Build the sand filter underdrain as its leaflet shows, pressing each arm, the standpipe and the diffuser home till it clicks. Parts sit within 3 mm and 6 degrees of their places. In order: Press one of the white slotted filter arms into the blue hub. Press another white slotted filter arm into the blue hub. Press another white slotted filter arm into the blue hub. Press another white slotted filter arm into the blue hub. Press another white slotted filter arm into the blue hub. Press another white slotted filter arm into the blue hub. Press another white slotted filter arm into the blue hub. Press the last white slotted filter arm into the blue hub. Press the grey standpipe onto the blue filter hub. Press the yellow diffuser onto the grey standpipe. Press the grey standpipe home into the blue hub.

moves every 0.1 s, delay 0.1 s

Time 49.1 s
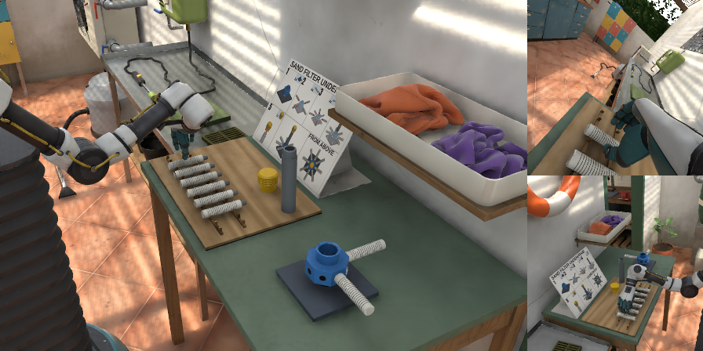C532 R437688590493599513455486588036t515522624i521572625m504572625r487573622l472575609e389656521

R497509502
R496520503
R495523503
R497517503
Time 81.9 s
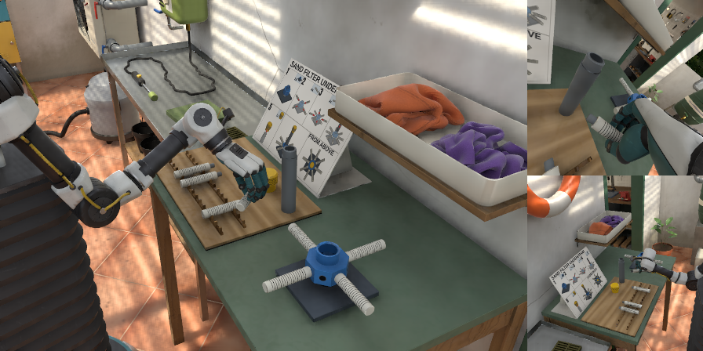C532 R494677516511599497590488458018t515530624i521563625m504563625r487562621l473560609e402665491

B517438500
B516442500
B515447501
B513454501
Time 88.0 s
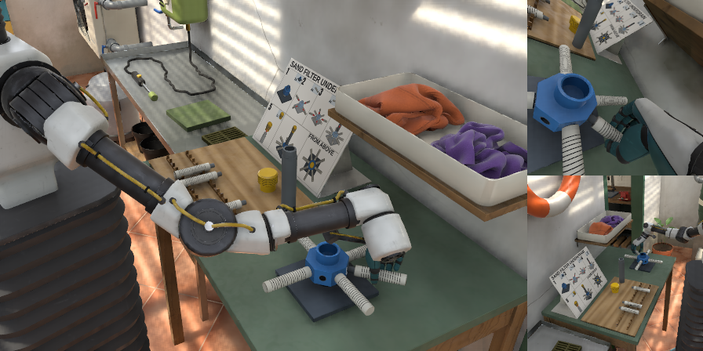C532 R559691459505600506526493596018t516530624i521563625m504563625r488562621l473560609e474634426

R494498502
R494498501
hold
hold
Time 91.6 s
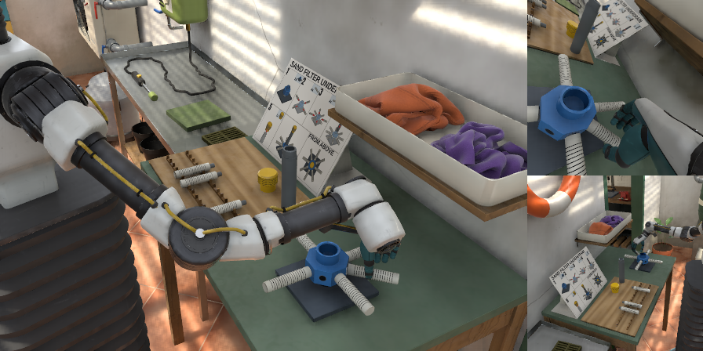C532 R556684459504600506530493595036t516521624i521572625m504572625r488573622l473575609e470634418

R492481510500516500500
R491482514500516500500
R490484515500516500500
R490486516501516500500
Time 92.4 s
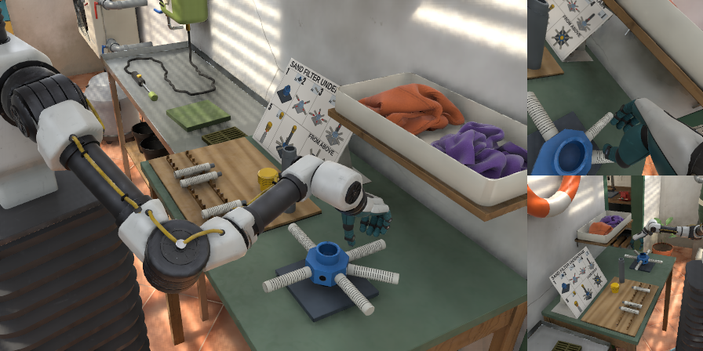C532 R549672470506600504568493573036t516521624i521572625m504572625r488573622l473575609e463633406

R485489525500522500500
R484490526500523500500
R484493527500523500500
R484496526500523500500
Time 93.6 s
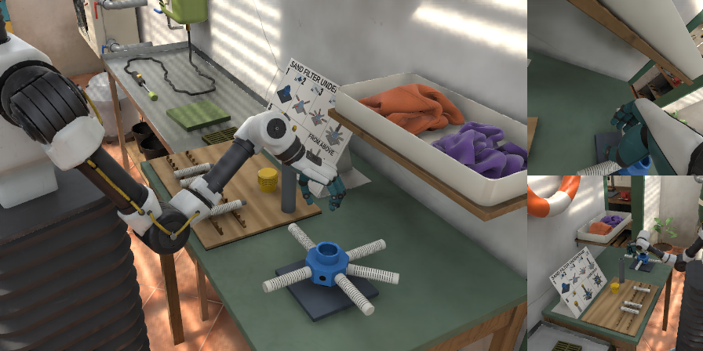C532 R531671500507600500598493483036t516521624i521572625m504572625r488573622l473575609e444663465

R487519520500525500500
R491519513500521499500
R495512506500513499500
hold
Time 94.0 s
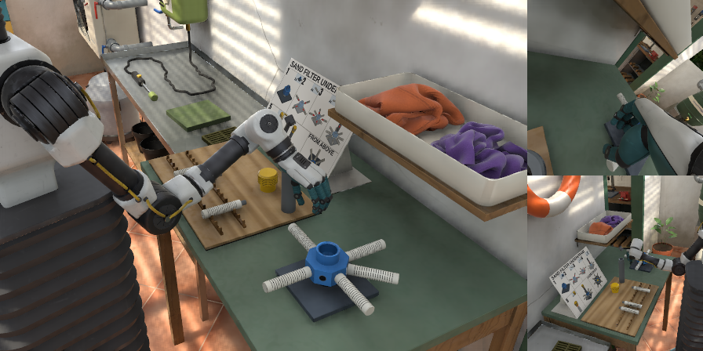C532 R527678507507600497589492454036t516521624i521572625m504572625r488573622l473575609e438662480

hold
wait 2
R499499500
hold
R500499500
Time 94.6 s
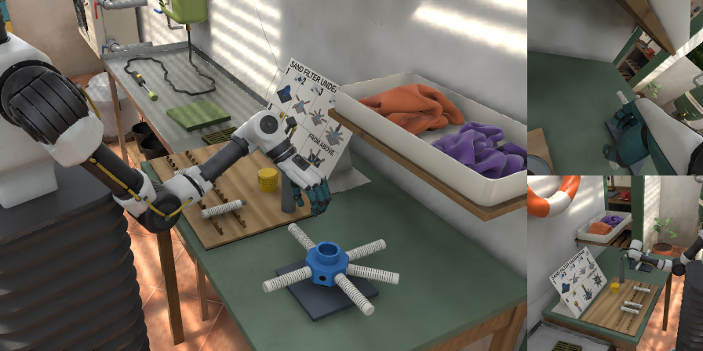C532 R527680507507600497586492450036t516521624i521572625m504572625r488573622l473575609e438661481

R499499500
hold
hold
B498502500
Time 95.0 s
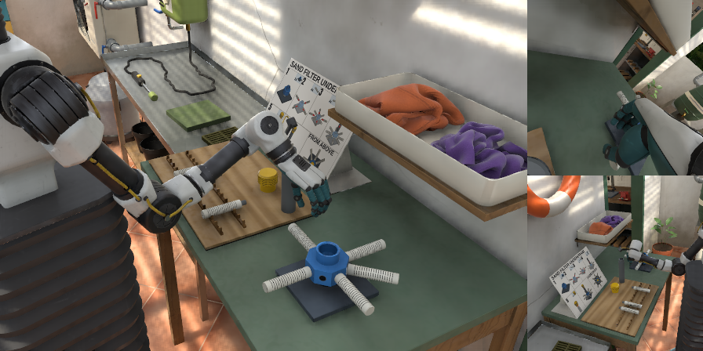C532 R527680507507600497586492450036t516521624i521572625m504572625r488573622l473575609e438661481

B494509500
B488518500
R495496501500500500500 B481528501
B475535501
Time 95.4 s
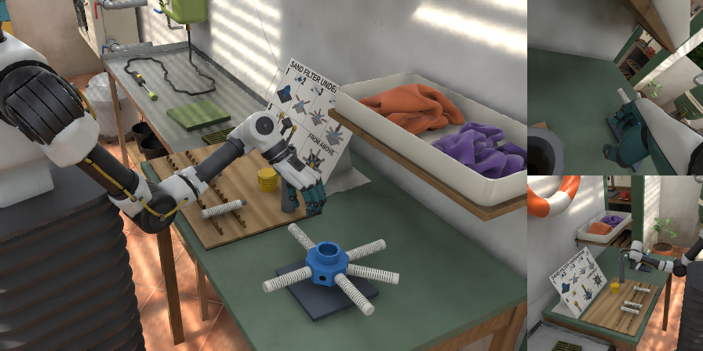C532 R522681508507600497586493450036t516521624i521572625m504572625r488573622l473575609e434661482

B472541501
B471543501
R502500499 B471543501
B472540501
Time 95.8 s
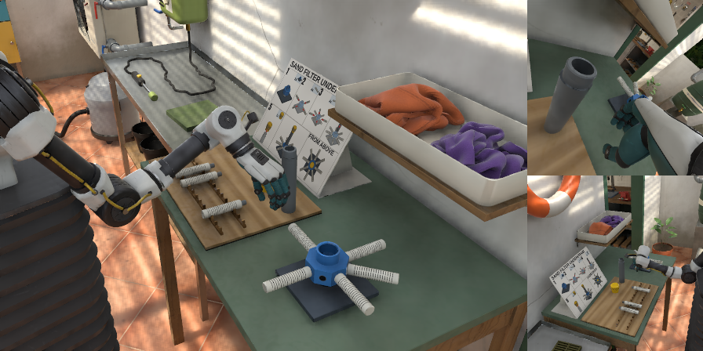C532 R500680514507600497587492451036t516521624i521572625m504572625r488573622l473575609e415661487

B476535501
B481527501
B487518500
hold
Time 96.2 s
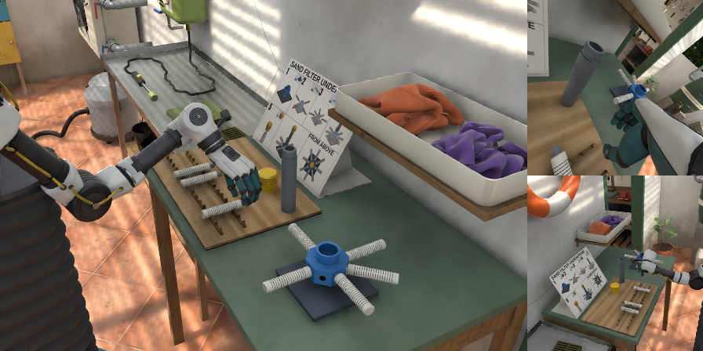C532 R485680518507600497587492451036t516521624i521572625m504572625r488573622l473575609e398661491

hold
hold
hold
hold
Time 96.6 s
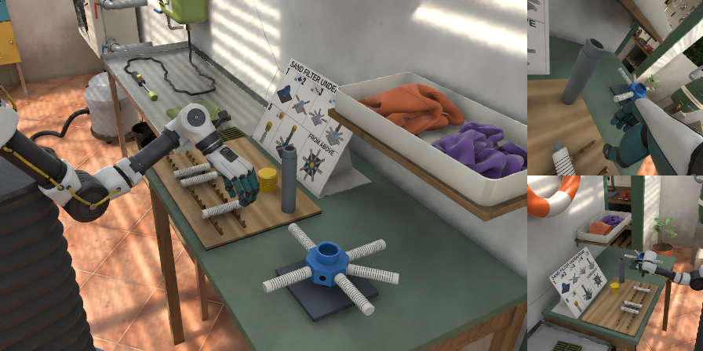C532 R485680518507600497587493451036t516521624i521572625m504572625r488573622l473575609e396661491

hold
hold
hold
hold
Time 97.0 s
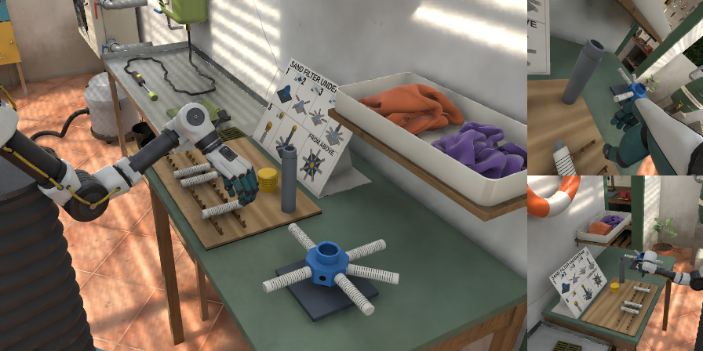C532 R484680518507600497587493451036t516521624i521572625m504572625r488573622l473575609e395661491

hold
hold
R493496507500509501500
R487494514501519502500
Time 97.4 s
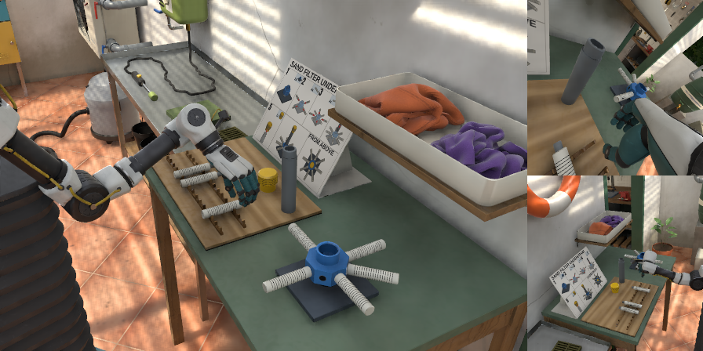C532 R484680518507600497586493450036t516521624i521572625m504572625r488573622l473575609e396661491

R481499523502526503500
R478506526502528503500
R479512525502526503500
R482513521502523502500
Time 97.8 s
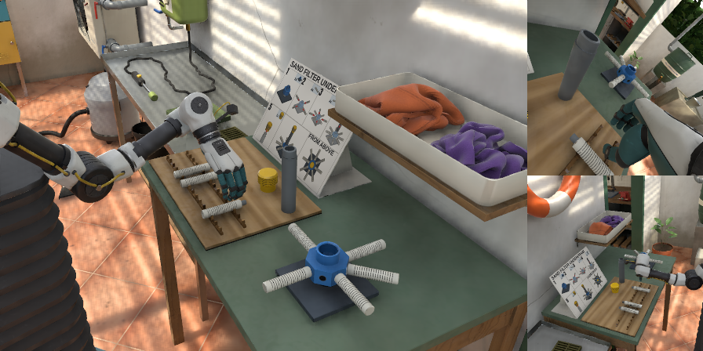C532 R477681528502600498563497423036t516521624i521572625m504572625r488573622l473575609e396655502

R488515512501516501500
R493515506501510501500
R497509501
hold
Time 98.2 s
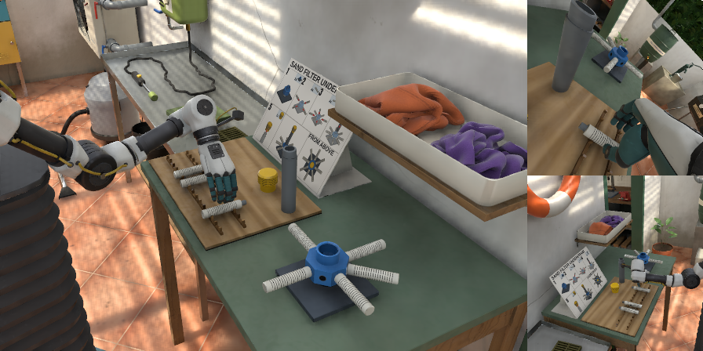C532 R473687532500600499547499412036t516521624i521572625m504572625r488573622l473575609e397651508

R499498500
hold
hold
R498509500
R498520499
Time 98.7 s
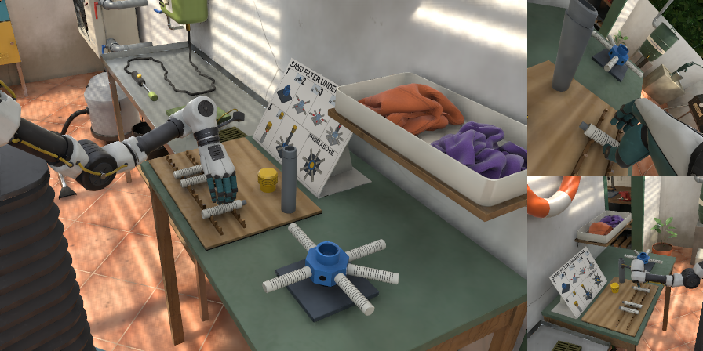C532 R473688532500600500546500411036t516521624i521572625m504572625r488573622l473575609e397651508

R498523499
R499516500
R499510501
R499508500
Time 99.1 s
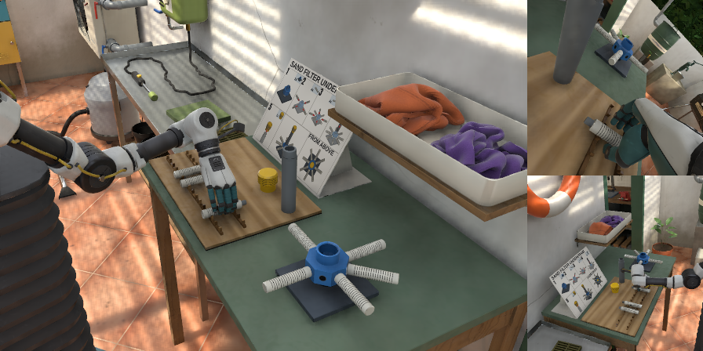C532 R473697532500600500546500411036t516521624i521572625m504572625r488573622l473575609e397652507

hold
hold
hold
Rt499505500i500495500m500495500r500494500l500496500
hold
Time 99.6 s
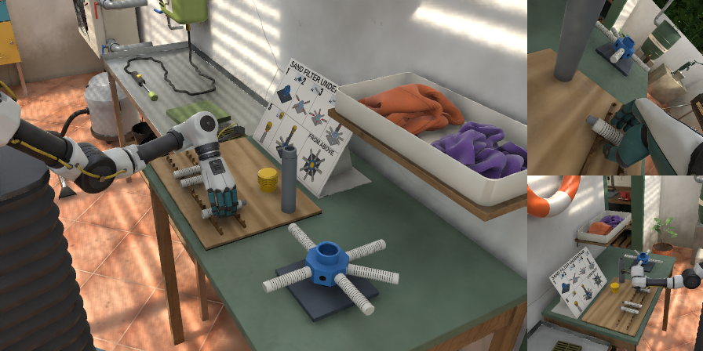C532 R473699532500600500546500411036t516521624i521572625m504572625r488573622l473575609e397652507

Ri500495500m500494500r500494500l500496500
Rt500504500i500495500m500494500r500494500l500495500
Rt500503500i500495500m500495500r500494500l500495500
Rt500503500i500495500m500494500r500494500l500495500
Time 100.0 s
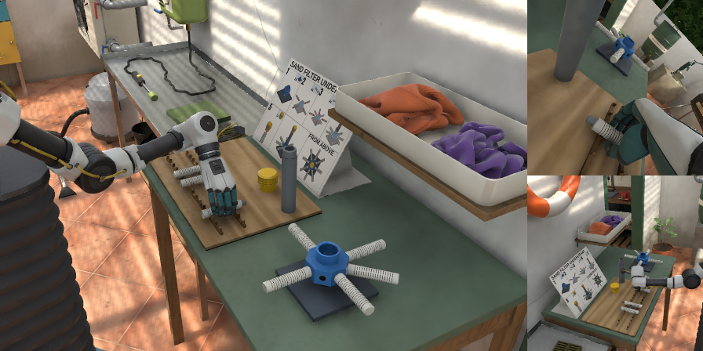C532 R473699532500600500546500411025t515526624i521566625m504565626r488565622l473570609e397652507

Rt500499500i500495500m500499499r500499499l500495500
R498499500t500504499i500498499m500498499r500498499l500493500
Rt501513497i500495498m500497498r500497499
Rt502522494i500491497m500494498r500497499
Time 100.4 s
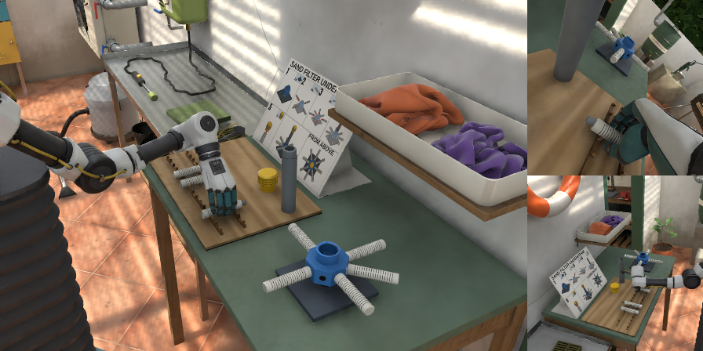C532 R473699532500600500546500411022t515526624i521562626m504563625r488563622l472563609e397652506

R498496501t502523493i500489497m500493498
R498492501i499488496m500492497r500496499l500499500
R498486501i499487496
R499480501t502521493l500499500
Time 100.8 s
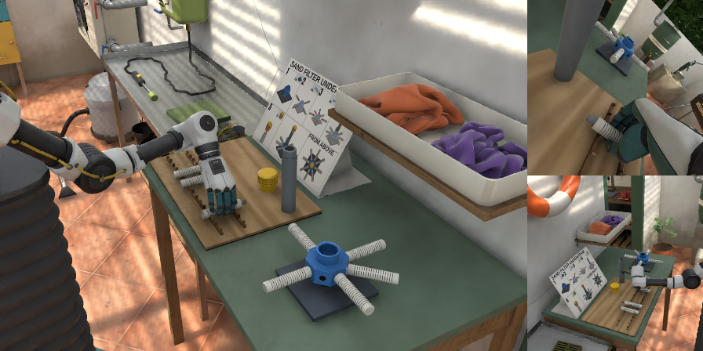C532 R473698532500600500546500411018t515530624i521563626m504563626r487563622l472559609e397652507

R499477500r501496499
R499475500
R498480500
hold
